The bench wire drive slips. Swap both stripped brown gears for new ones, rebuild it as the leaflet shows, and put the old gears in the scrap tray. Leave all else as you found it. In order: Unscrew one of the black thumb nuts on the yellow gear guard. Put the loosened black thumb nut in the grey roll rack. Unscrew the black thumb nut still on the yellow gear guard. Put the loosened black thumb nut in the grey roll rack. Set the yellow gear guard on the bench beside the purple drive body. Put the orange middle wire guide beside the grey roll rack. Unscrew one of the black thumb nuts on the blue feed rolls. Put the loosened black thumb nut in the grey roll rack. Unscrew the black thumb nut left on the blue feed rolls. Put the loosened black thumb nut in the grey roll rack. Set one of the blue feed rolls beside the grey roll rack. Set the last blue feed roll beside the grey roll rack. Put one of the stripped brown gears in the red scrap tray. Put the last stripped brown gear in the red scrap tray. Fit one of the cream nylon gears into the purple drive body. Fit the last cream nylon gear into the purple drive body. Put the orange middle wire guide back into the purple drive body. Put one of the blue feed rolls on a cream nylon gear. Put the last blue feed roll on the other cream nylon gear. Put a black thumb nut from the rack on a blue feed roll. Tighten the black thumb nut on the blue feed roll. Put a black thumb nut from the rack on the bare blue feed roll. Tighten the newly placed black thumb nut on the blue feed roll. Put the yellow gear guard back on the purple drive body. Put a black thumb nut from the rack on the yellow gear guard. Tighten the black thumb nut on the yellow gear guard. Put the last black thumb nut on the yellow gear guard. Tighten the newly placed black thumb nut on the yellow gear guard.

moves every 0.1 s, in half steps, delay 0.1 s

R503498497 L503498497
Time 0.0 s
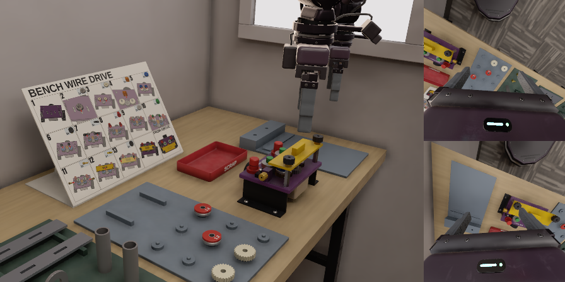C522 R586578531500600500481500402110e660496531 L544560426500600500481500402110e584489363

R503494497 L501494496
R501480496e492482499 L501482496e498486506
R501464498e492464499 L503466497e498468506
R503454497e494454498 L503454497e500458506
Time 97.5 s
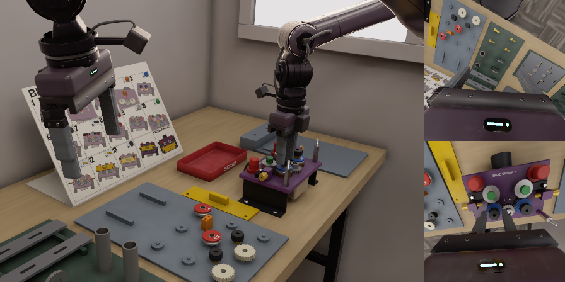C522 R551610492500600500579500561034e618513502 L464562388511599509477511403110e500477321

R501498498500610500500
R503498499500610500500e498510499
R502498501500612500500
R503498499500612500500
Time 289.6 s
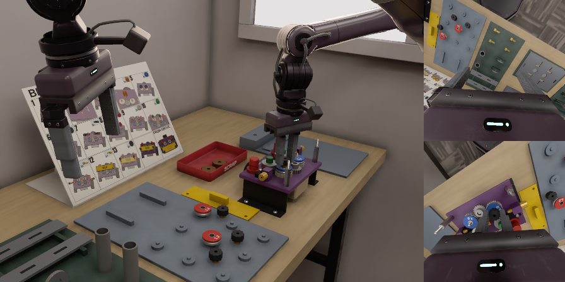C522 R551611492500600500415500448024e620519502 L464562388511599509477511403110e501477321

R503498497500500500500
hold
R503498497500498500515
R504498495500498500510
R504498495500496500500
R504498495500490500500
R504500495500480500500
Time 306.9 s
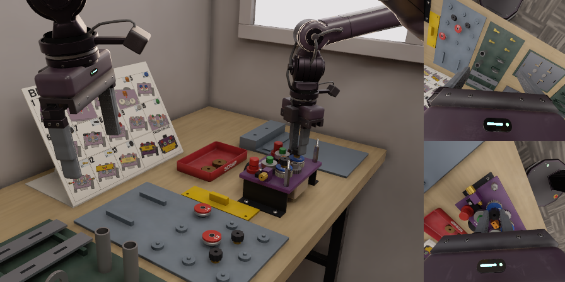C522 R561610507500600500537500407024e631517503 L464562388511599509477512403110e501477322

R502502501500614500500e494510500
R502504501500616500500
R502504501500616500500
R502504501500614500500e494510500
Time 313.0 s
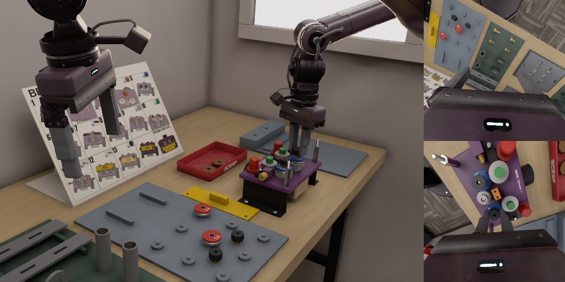C522 R562611507500600500450500587025e628508503 L464562388511599509477511403110e501477322

R500500500500610500500
R500498500502612501500
R500498500502612501500
R500498500502612501500
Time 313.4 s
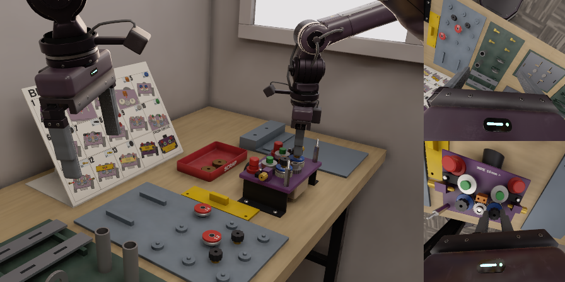C522 R562611507500600500533500594024e629510503 L464562388511599509477511403110e501477322

R499498502502612501500
R499498502502610501500e496506500
R499498502502610501500
R499498502502612501500
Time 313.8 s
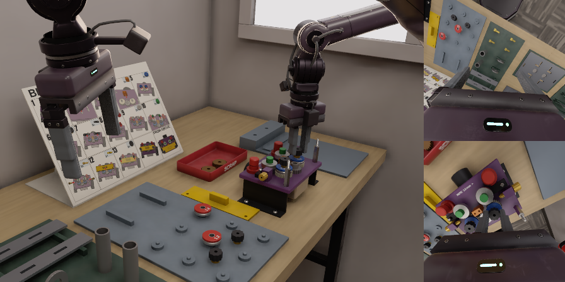C522 R561611506500600500593500537024e630513503 L464562388511599509477511403110e501477322

R501498503500612500500
R501500503500612500500
R501500503503610499500e494506500
R501500503501610498500
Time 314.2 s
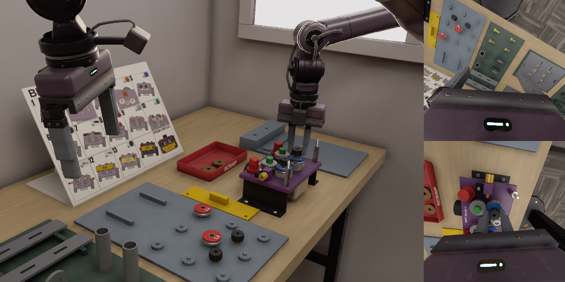C522 R561611506500600499588500453024e631516503 L464562388511599509477511403110e501477322

R501500503501612498500
R501500503500612500500
R501498503500612500500
R502498501500612500500e494508500
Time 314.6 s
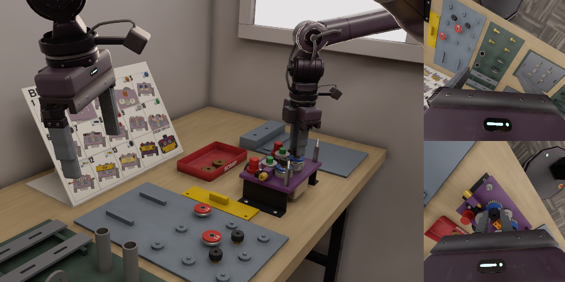C522 R561611507500600499522499402024e631518503 L464562388511599509477511403110e501477322

R504498501500610500500
R504498501500610500500
R504498500500612500500e494508500
R503498499500612500500
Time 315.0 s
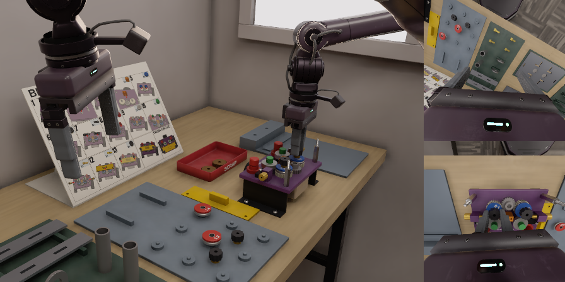C522 R561611507500600500432499427024e632520503 L464562388511599509477511403110e501477321

R503498499500604500500
R503498499500564500500
hold
hold
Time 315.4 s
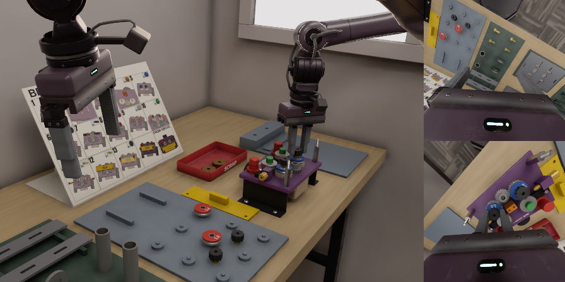C522 R561611507500600500405500468024e632522503 L464562388511599509477511403110e501477321

hold
R503498499500498500515
R503498497500496500510
R503498497500492500500
R501498496500482500500
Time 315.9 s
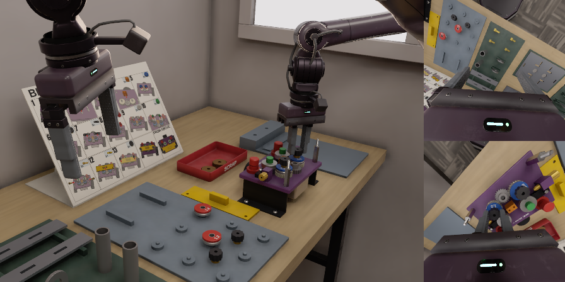C522 R561611507500600500406500466024e632522503 L464562388511599509477511403110e501477321

R501498496500446500500
R501498498500408500500e488488502
R501498498500392500500
R499498497500388500500
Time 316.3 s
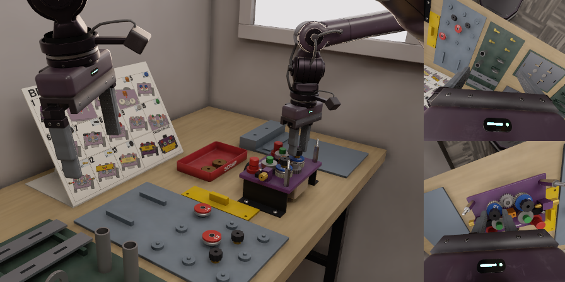C522 R561611507500600500443499418034e632520503 L464562388511599509477511403110e501477321

R501500496500388500500
R503498499500388500500
R503498499502390501500e488484502
R503500499502390501500
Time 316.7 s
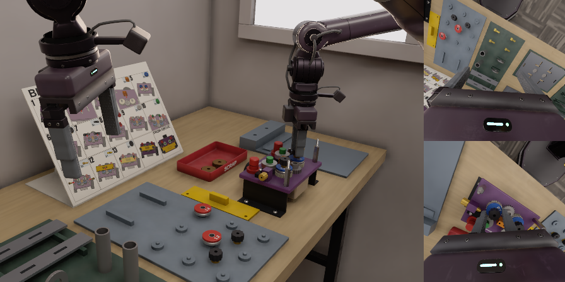C522 R561611507500600499515499401034e631519503 L464562388511599509477511403110e501477322

R503498499500388500500
R503498499500388500500
R500498500500390500500
R500498500500390500500
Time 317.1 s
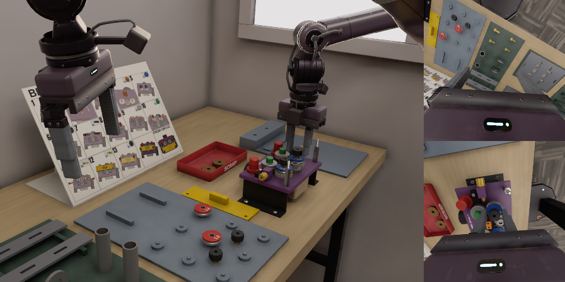C522 R561611507500600500585500447034e631516503 L464562388511599509477511403110e501477321

R503498499500388500500e487486501
R503498497500388500500
R501498498500390500500
R503498497500390500500
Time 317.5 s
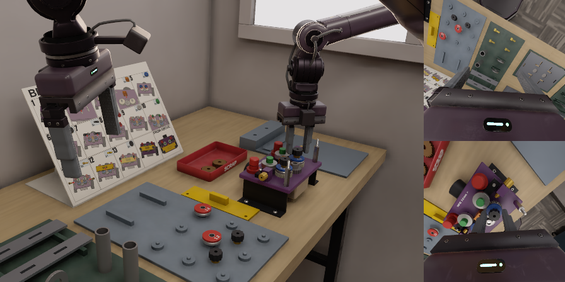C522 R561611507501600500596499530034e630514503 L464562388511599509477511403110e501477321

R501498498499388502500
R503498499499388502500e492484499
R503498499500390500500
R501498498502390501500
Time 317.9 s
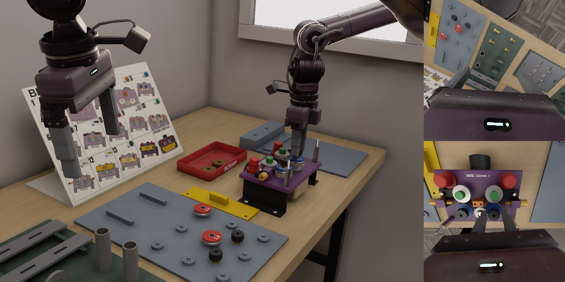C522 R561611507500600500540500592034e629511503 L464562388511599509477511403110e501476321

R501500498500390500500
R501500498500388500500
R500500500500388500500e487484499
R500498500500390500500
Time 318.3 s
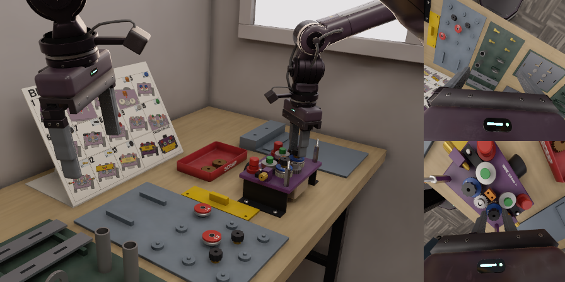C522 R561611507500600500457500590034e628509503 L464562388511599509477511403110e501476321

R503496499500390500500
R503496497500396500500
R501498496500436500500
R501498498500480500500
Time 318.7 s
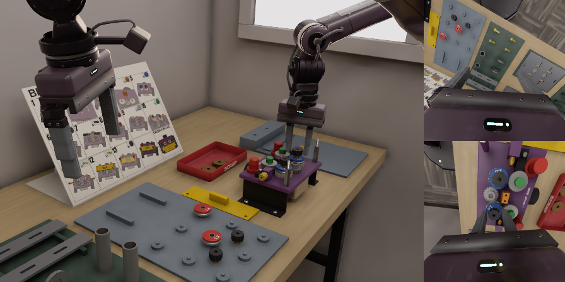C522 R561611507500600500406500533034e627506503 L464562388511599509477511403110e501477321

hold
R503500499500500500500
hold
R503498499500500500486
R503498499500502500500
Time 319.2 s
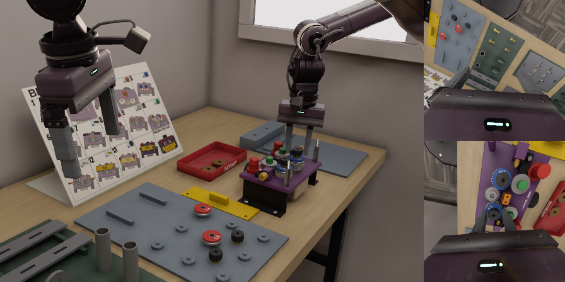C522 R561611507500600500404500530034e627506503 L464562388511599509477511403110e501477321

R501498498500504500500
R501498498500508500500e487496499
R501498498500518500500
R499498497499554502500
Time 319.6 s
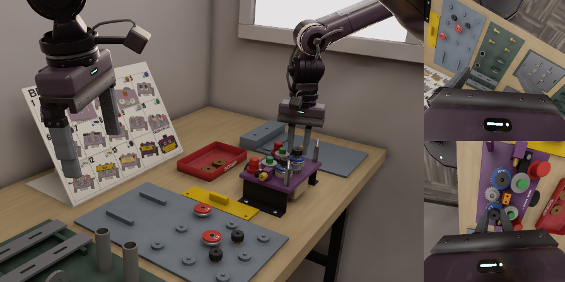C522 R561611507500600500406500535025e626505503 L464562388511599509477511403110e501477321

R499498497499592502500
R499498497502610501500
R501498498502612501500
R501498498500612500500e500510500
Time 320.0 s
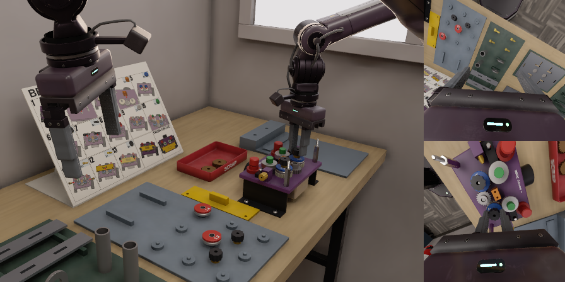C522 R561611507500600500450500587025e628508503 L464562388511599509477511403110e501477322

R501500498500612500500
R500498500500610500500
R500498500500610500500
R500498500502612501500e496508500
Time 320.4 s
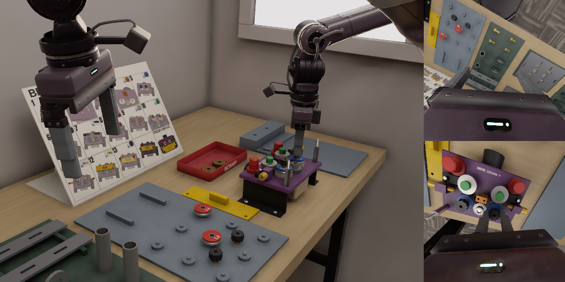C522 R561611507500600500533500594024e629511503 L464562388511599509477511403110e501478322

R500498500502612501500
R500498500500612500500
R500498500500610500500
R500498500500610500500
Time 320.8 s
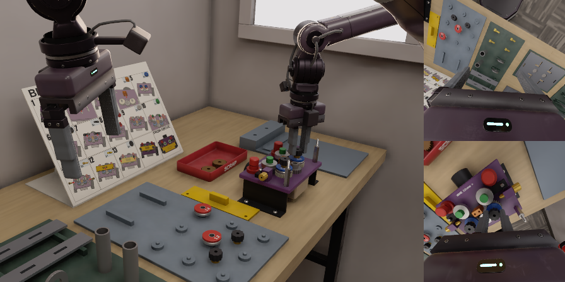C522 R561611506500600500593500536024e630513503 L464562388511599509477511403110e501477322

R502498501500612500500e496506500
R502498501501612498500
R502498501501612498500
R502498501500612500500
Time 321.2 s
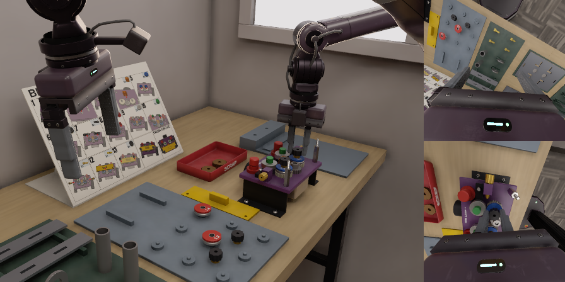C522 R561611506500600500588500453024e630516503 L464562388511599509477511403110e501477322

R502500501500610500500
R502500501501610498500e494504500
R502500501501612498500
R503500499500612500500
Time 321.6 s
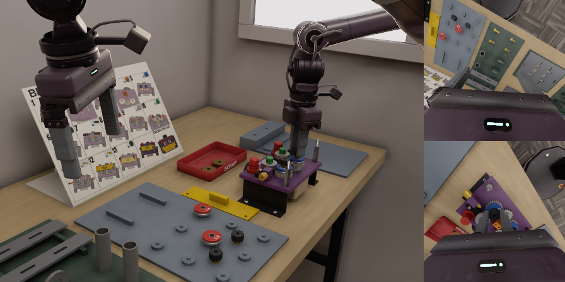C522 R561611507500600500522500402024e631518503 L464562388511599509477511403110e501477322

R503500499500612500500
R503500499500610500500
R503500497500610500500e498504499
R503500497500612500500
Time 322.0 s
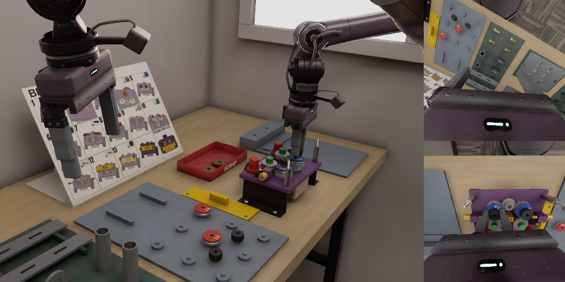C522 R561611507500600500441500419024e632520503 L464562388511599509477511403110e501477322

R503500499500604500500
R503500499500564500500
hold
hold
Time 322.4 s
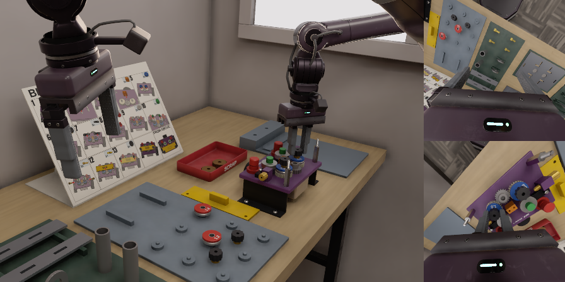C522 R561611507500600500405500468024e632522503 L464562388511599509477511403110e501477322

R501500498500500500500
hold
R501500498500500500514
R503500499500498500510
R503500499500496500500
R503500499500492500500
R501500498500482500500
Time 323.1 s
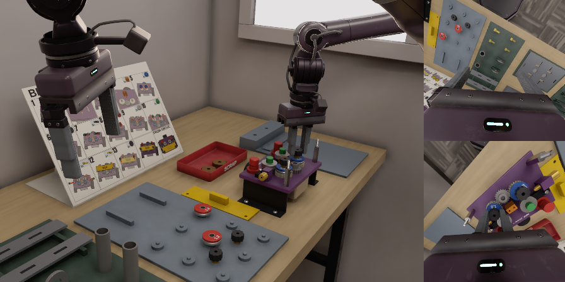C522 R561611507500600500406500467024e632522503 L464562388511599509477511403110e501477322

R501498498500448500500
R501496498500412500500
R501496498500396500500e487490501
R501498496500394500500
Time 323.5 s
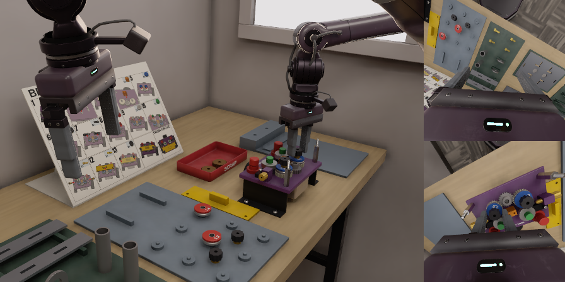C522 R561611507500600500426500433034e632521503 L464562388511599509477511403110e501477321

R501500496500394500500
R501500498500394500500
R501498498500394500500e487490501
R503498499500394500500
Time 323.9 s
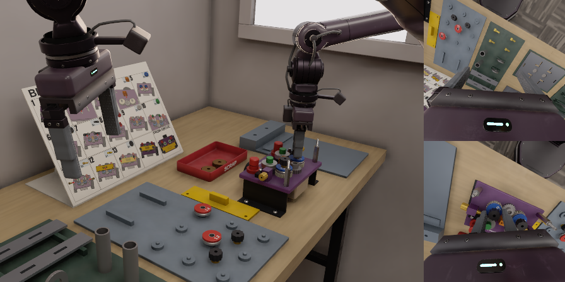C522 R561611507500600500499500400034e631519503 L464562388511599509477511403110e501477321

R503498499500392500500
R503498499500392500500e491490501
R501496498499394502500
R501498498500394500500
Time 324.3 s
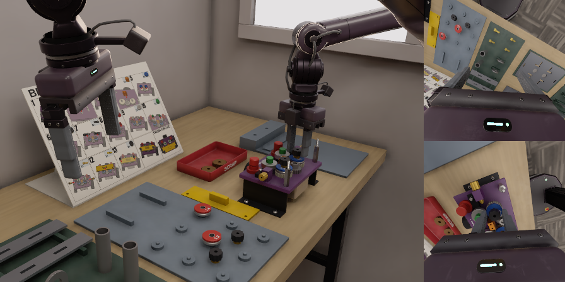C522 R561611507501600500573499432034e630517503 L464562388511599509477511403110e501477321

R503498499502394501500
R503498499500394500500e488486502
R503498499500394500500
R499498497499394502500
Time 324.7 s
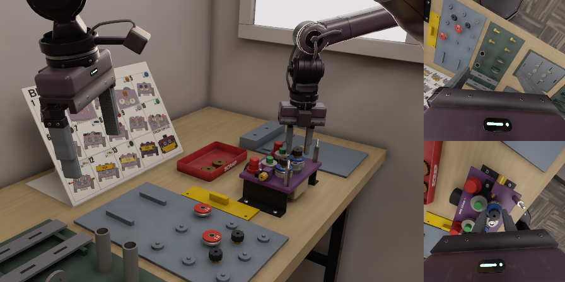C522 R561611507501600500600499507034e630514503 L464562388511599509477511403110e501477321

R501498498500394500500
R503498499500402500500e487488499
R503498499500440500500
R501500498500480500500
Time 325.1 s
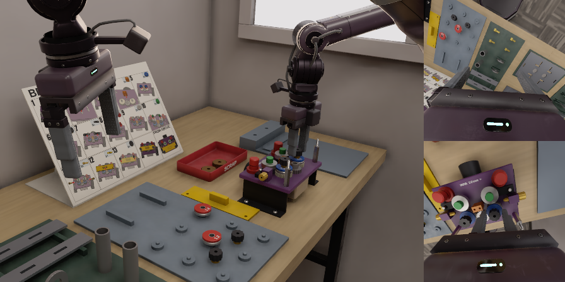C522 R561611507500600500565500576034e629512503 L464562388511599509477511403110e501477321

hold
hold
hold
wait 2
R505498498
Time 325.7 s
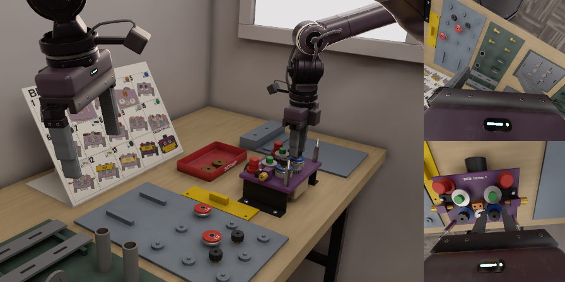C522 R561611507501600500558500582034e629512503 L464562388511599509477511403110e501477321

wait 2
R501498498
hold
R501498498500500500486
R501498498500502500500
R501500498501506503500
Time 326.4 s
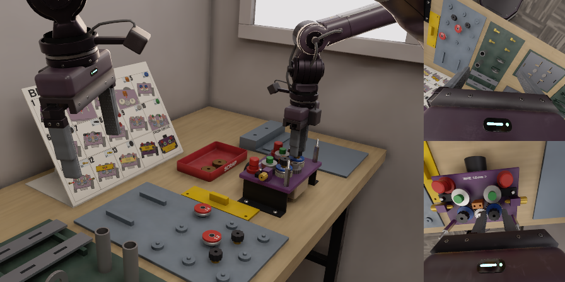C522 R561611507501600500559500581029e629512503 L464562388511599509477511403110e501477321

R503500497502510501500
R504500500500532500500
R504500500498568499500
R504500500500592500500
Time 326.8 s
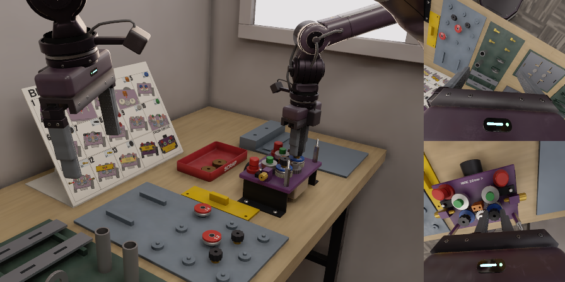C522 R561611507500600500573500568025e629512503 L464562388511599509477511403110e501477321

R503498499500600500500
R503498497500600500500e496506500
R503498497500600500500
R503498497500600500500
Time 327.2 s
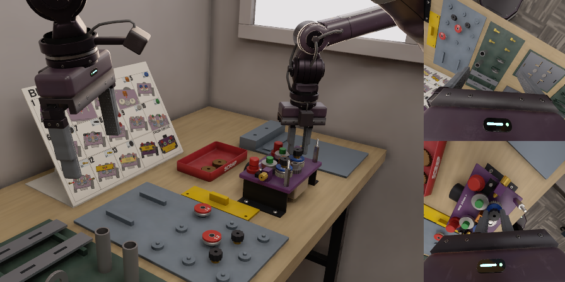C522 R561611507500600500600500499025e630514503 L464562388511599509477511403110e501477321

R503498497500600500500
R503500497500600500500
R503500497500600500500e494504500
R501500498500586500500
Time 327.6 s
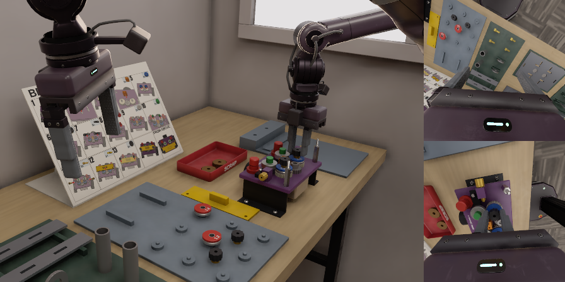C522 R561611507500600500563500422025e631517503 L464562388511599509477511403110e501477321

R501502498500560500500
R501502498500544500500
R503502499500538500500
R503502499500532500500
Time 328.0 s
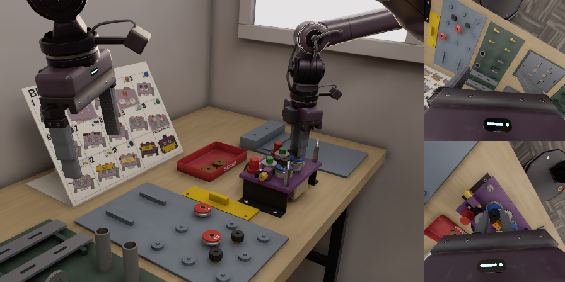C522 R561611507500600500529500404025e631518503 L464562388511599509477511403110e501477322

R503502499500522500500
R503502499500516500500
R503500499500514500500
R503500499500514500500
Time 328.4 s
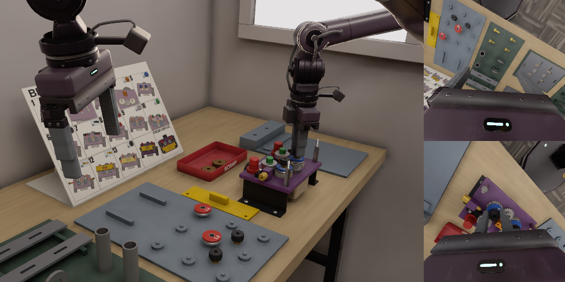C522 R561611507500600500516500401025e631518503 L464562388511599509477511403110e501477322

R503500499500514500500
R501498498500494500500
hold
R501498498
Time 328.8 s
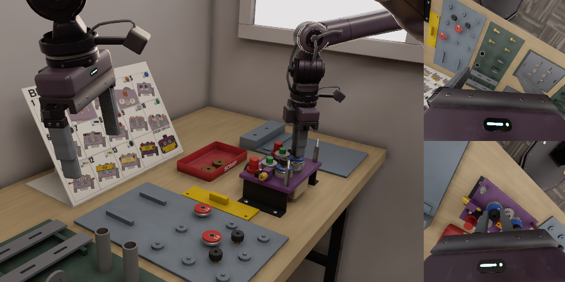C522 R561611507500600500515500401025e631519503 L464562388511599509477511403110e501477321

hold
hold
R501498498500500500515
R501498498500500500509
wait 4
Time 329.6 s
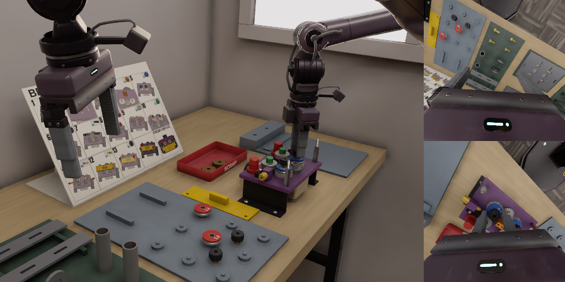C522 R561611507500600500516500401034e631519503 L464562388511599509477511403110e501477321

R501490498
R501476498
R488468491500502500500e487484501
R467468480500506500500e463476500
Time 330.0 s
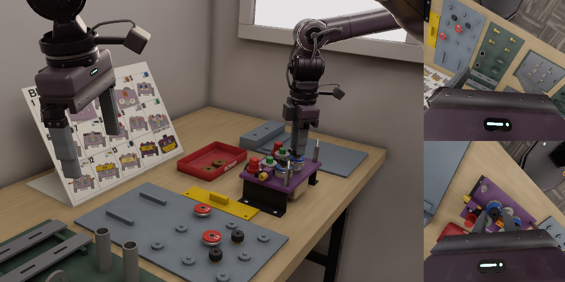C522 R561609507500600500516500401034e631518503 L464562388511599509477511403110e501477321

R434474465500514500500e425466498
R402482450500520500500e389458488 Le499498508
R383488443500528500500e367460473
R379490441500536500500e367472460
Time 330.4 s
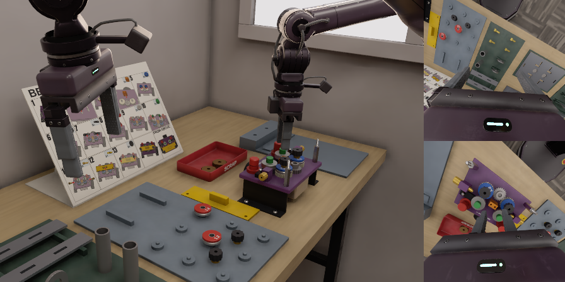C522 R547604500500600500506500400034e617510502 L464562388511599509477511403110e501476322

R389492445502542501500
R403500451502544501500e397510450
R421518460500544500500e407512446
R438538471499542502500e427524451
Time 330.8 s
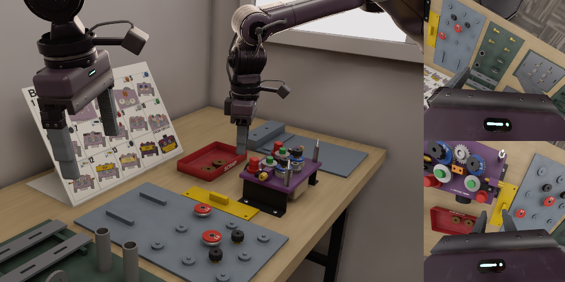C522 R521603488500600500475501403034e591508493 L463562388511599509477511403110e501476321

R457564483501538503500
R476590495501530503500
R494590500499522502500
R504566501500514500500
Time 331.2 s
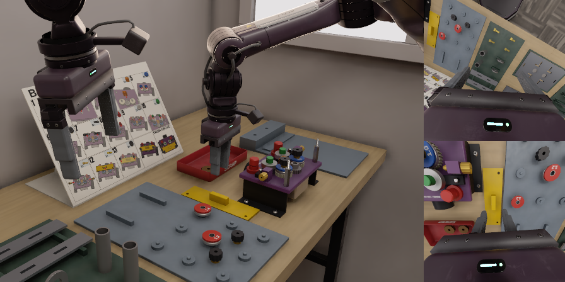C522 R510617483500600500448500415034e579517484 L463562388511599509477512403110e501476321

R508538501
R509518499
R506506500
R504504501
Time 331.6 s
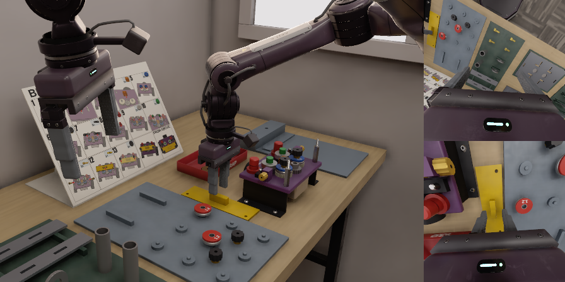C522 R511627483501600500443501418034e577523481 L464562388511599509477512403110e501476321

R502504501
hold
hold
R504498500499502502500
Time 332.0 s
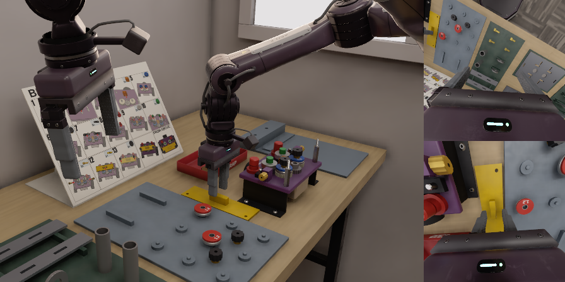C522 R510628483500600500443501418034e577524481 L464562388511599509477512403110e501476321

hold
R504498500500500500500
R506504500
R510516502
